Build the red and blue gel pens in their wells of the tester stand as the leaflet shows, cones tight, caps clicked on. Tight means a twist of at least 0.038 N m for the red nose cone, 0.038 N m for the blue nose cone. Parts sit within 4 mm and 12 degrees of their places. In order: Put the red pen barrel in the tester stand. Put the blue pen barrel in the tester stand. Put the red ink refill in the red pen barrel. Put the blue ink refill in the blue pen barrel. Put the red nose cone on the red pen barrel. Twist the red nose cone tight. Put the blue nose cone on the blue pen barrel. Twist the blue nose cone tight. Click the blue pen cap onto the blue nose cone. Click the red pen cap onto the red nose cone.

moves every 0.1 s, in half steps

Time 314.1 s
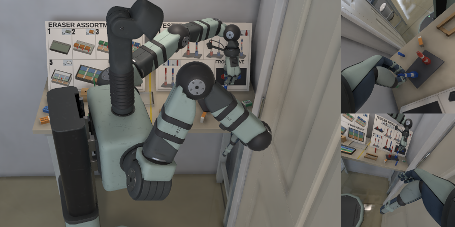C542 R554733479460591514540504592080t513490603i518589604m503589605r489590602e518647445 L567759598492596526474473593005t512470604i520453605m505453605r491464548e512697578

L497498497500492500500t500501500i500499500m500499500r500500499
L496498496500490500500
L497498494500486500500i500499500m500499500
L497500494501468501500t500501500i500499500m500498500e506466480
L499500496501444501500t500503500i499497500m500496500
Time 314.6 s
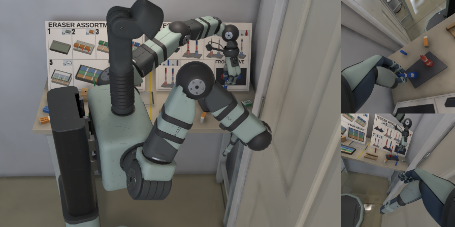C542 R554733479460591513540504592080t513490603i518589604m503589605r489590602e518647445 L567759598487596524456472585008t512472604i520451606m505452604r491464547e512692575

L500498497501418499500
L500498500501402499500i500498500m500496501
L500496503501394499500t501500500i500498500r500501504
L500498503500392500500t500499500
L499498501500392500500i500499500r500501504
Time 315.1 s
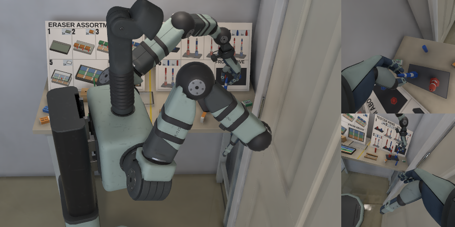C542 R554733479460591514540504592080t513490603i518589604m503589605r489590602e518647445 L567759598473596504405472515014t512474604i519448606m505448605r491465550e514676561

L499498501500392500500r500501504
L499498501500392500500r500501504
L497498500501392501500t500501500r500501503
L497498500503392500500
L497498500501392499500r500500501
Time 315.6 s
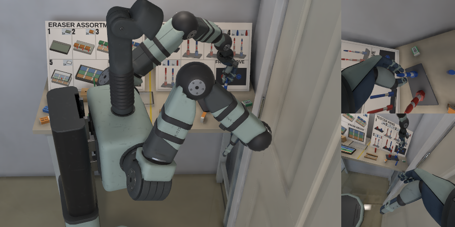C542 R554733479460591514540504592080t513490603i518589604m503589605r489590602e518647445 L568759598482596479437473427014t512474604i520448606m505448605r491466555e516668548

L497498500500392500500
L497498500500392500500
L494500500500392500500
L496500499500392500500
L494498497501392501500
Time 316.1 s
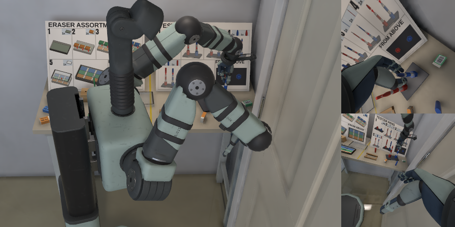C542 R554733479460591514540504592080t513490603i518589604m503589605r489590602e518647445 L568759598508596473528472408014t512474604i520448606m505448605r491466555e519671545

L494498497501392501500
L493500496500392500500
L494500497501392499500
L496500496501392499500
L497500494500392500500
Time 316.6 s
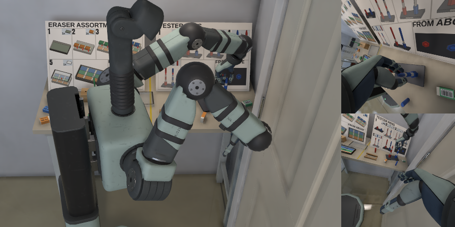C542 R554733479460591514540504591080t513490603i518589604m503589605r489590602e518647445 L567759598527596493593472475014t512474604i520448606m505448605r491466555e522680552

L497500494500392500500
L497498494500392500500e508554534
L497498494500392500500
L497498497500396500500
L499500496500410500500
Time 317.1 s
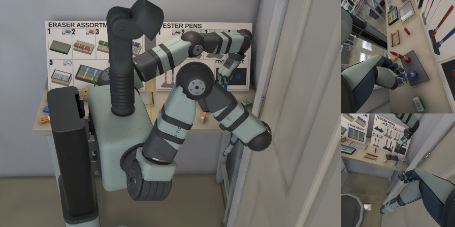C542 R554733479460591514540504591080t513490603i518589604m503589605r489590602e517647445 L567759598520596519572472564014t512474604i520448606m505448605r491466555e524693560

L499498496500430500500
L497498497500462500500
L496498496500488500500
L496498496
L497498497
hold
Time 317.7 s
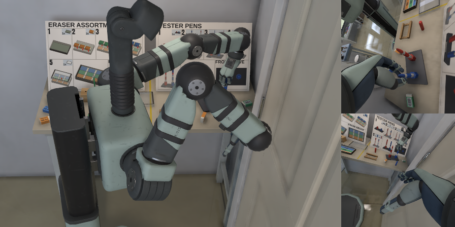C542 R554733479460591514540504592080t513490603i518589604m503589605r489590602e517647445 L567759598515596523554473579014t512474604i520448606m505448605r491466555e524697562

hold
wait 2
L497498497500504500500t500497500i500504500m500504500
L499496499499508499500t500495500i500506500m500505500
L499496499500508497500i500506500m500505500
L497496497501512499500t500496500i500506500m500506500
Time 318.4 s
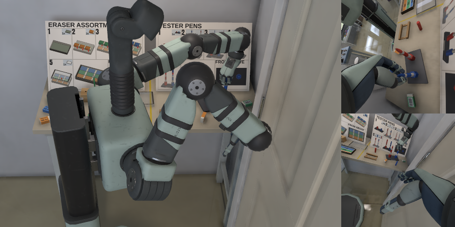C542 R554733479460591514540504592080t513490603i518589604m503589605r489590602e517647445 L567759598517596522557472577007t512471605i520452606m505452606r491466555e523696562

L497498497500528500500t500499499i500502499m500501499
L496498499500550500500t501494498i499503498m500502498
L496498499500570500500t501489497i499505498m500503498r500500497
L497496500501586499500i499505498
L497496500501594499500i499506498
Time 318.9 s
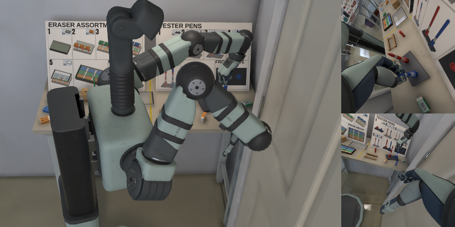C542 R554733479460591514540504592080t513490603i518589604m503589605r489590602e517647445 L567759598526596511588472539004t513469604i520453606m506453605r491466553e524691558

L496496501503594500500t500494498r500500498
L496498501503592500500r500500498
L499498501500592500500r500500498
L500498500500594500500r500500498
L501498501500594500500
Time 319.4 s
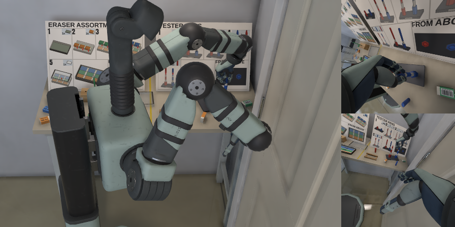C542 R554733479460591514540504592080t513490603i518589604m503589605r489590602e517647445 L567759598525596488586472457004t513470604i521453606m505454605r491466550e522679551

L501498501500594500500m500501499r500499498
L501498501501594499500e492472472
L500498500501594499500
L501498499500592500500
L501496499500592500500
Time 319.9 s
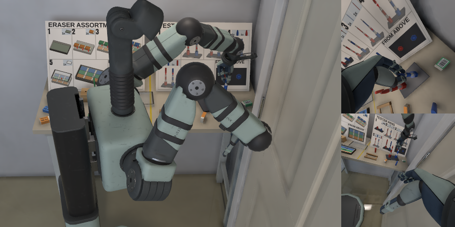C542 R554733479460591514540504592080t513490603i518589604m503589605r489590602e517647445 L568759598506596473522473406003t513469604i521453606m505454604r491465548e519671544

L501496499500594500500t500493498i498507498m500502500r500499499
L500496497500594500500i498506498m500503499
L500496497500594500500
L501496496499594499500
L501498496499594499500
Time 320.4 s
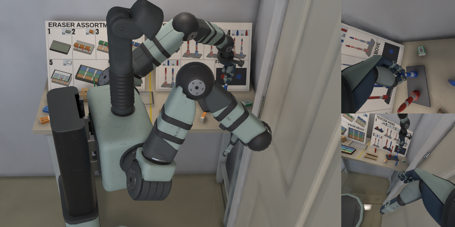C542 R554733479460591514540504592080t513490603i518589604m503589605r489590602e517647445 L568759598483596478442472423003t514469604i520452606m505456604r491464547e516668547

L503498494501594499500
L501498496501596499500i499508497m500499500
L500498494500596500500
L499498493500594500500
L499498493500594500500
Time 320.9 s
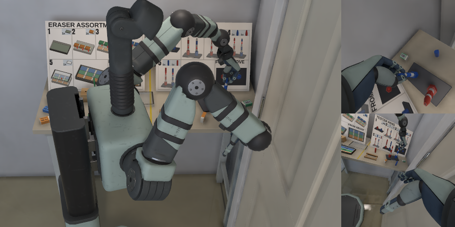C542 R554733479460591514540504591080t513490603i518589604m503589605r489590602e517647445 L568759598473596499404473496001t515469604i521453606m505458603r491464547e514672557

L499498493500594500500t496493498m500497502
L499496493500594500500t498493498i498506498m500499501
L497496494500594500500
L496498493500594500500
L496500493500592500500t498492497i498507498m500499500
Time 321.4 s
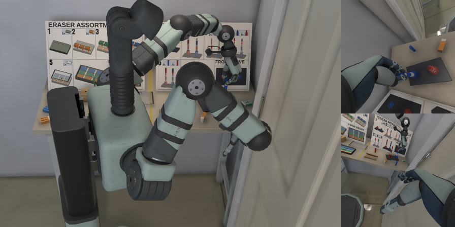C542 R554733479460591514540504591080t513490603i518589604m503589605r489590602e517647445 L568759598482596520435473571000t516468604i521453606m505459603r491464547e513684570

L494500494500578500500t498491496m500499500
L494498497500560500500t498490496i498508497
L496498496500534500500m500499501
hold
L497498494
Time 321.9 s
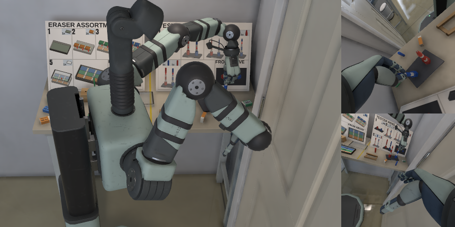C542 R554733479460591513540504592080t513490603i518589604m503589605r489590602e517647445 L567759598493596526474473593000t517466603i521453606m504460602r491464547e512696577

hold
Lt497494498i498506498m500499500
Lt499498499i499502499
Lt500501500i500499500
hold
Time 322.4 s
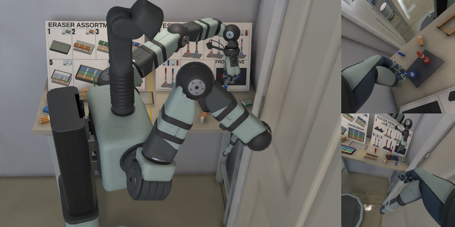C542 R554733479460591514540504591080t513490603i518589604m503589605r489590602e517647445 L567759598493596526473473593000t518468604i521451606m504460602r491464547e512696578

Lt499501500m500498501
Li500499500
Lt499503500i500497500m500495501
Lt497507500i500493499m500487502r500501502
Lt496508501i499494499m501485502r500502505
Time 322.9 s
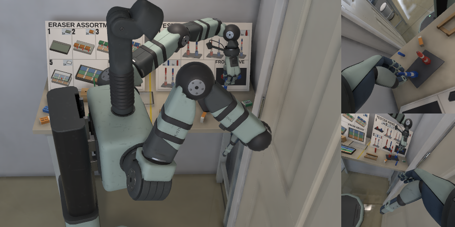C542 R554733479460591514540504591080t513490603i518589604m503589605r489590602e517647445 L567759598493596526473473593012t516473604i521446606m504451604r491465548e512696577

Lt497505501m501487502r500502505
Lt498501500i499500500m501496501r500501505
Lt498500500m500501501
Lm500502500r500500502
Li500501500
Lr500500501
hold
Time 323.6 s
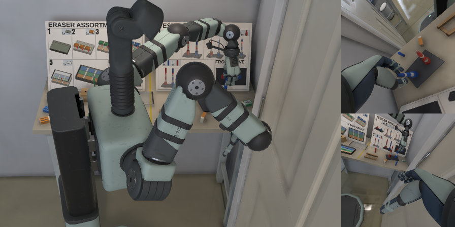C542 R554733479460591514540504592080t513490603i518589604m503589605r489590602e517647445 L567759598493596526473473593018t513476605i520445605m505445605r491466555e512696577

hold
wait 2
L499476496t500503500i500496500m500496500
L499456490500496500500t500504500
L502462468494478494500
L504482441487460490500e509426452
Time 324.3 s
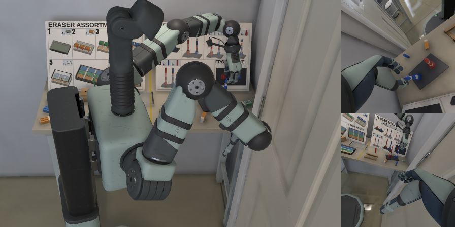C542 R554733479460591513540504592080t513490603i518589604m503589605r489590602e517647445 L568753594493597522463477590026t512480605i520442605m505442605r491466555e511690576

L504502424482446487500e515412427
L504518418480438486500e514422420
L504528421482438487500
L506536428482442487500
L505542445486456488500
